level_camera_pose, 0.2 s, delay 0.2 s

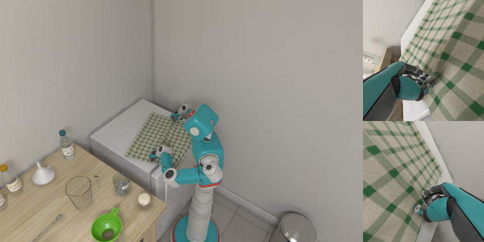R 20 1312 1498, -2 100 1, -94 -2 33, 9, tips 11 25 80, 14 41 81, 3 47 82, -8 41 80, -18 42 72. L -98 1311 1129, 0 100 6, 89 3 -46, 6, tips 11 -25 80, 14 -40 82, 3 -42 82, -8 -39 81, -18 -39 72. Camera 1322, 4 66 75, 100 -5 0
R505828625498600501406498533009t500500500i500500500m500500500r500500500l500500500 L476828532500600506589503454006t500500500i500500500m500500500r500500500l500500500

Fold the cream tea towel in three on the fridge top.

R505823625498600501406498533002t500503499i500499500m500497500r500499500l500499500 L476824532500600506589503454000t500496499i500503499m500503500r500502499l500502500
